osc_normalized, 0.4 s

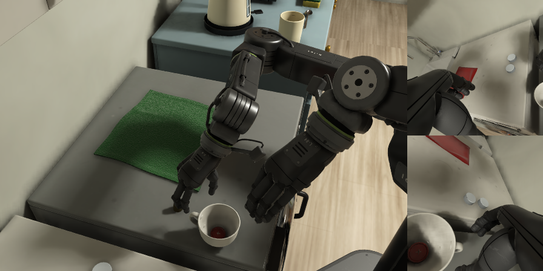R 525 -233 945, -1 0 -100, 99 16 -1, 55, tips 13 8 105, 20 75 105, 5 75 105, -8 34 56, -18 33 50. L 470 -66 1119, 0 0 -100, -100 0 0, 81, tips 13 10 103, 18 -89 104, 3 -90 105, -11 -90 102, -24 -88 86. Camera 733 207 1586, -32 -65 -69, -89 45 0

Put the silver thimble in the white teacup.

[0.127, -0.281, -0.046, 0.003, -0.004, -0.102, -0.04, 0.000, 0.022, -0.003, 0.000, -0.011, -0.001, 0.000, -0.013, 0.000, 0.000, 0.000, 0.000, 0.000, 0.000, 0.000, 0.000, 0.000, 0.000, 0.000, 0.000, 0.000, -1.00, 0.000, 0.000, 0.000, 0.000, 0.000, 0.000, 0.000, 0.000, 0.000, 0.000, 0.000, 0.000, 0.000, 0.000, 0.000]
